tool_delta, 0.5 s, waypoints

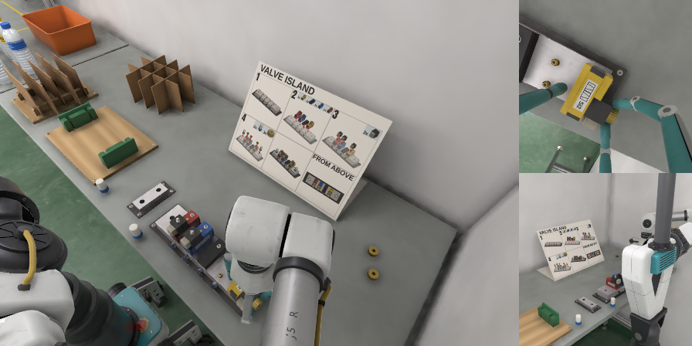R 4 639 208, 0 100 0, 72 0 -70, 59, tips 0 -69 200, 16 9 200, -18 10 201. Base. Camera 696, 2 75 66, 100 -2 0

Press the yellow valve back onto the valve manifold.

R501498492500500500485t500500500i495499498m505499499 B500500500
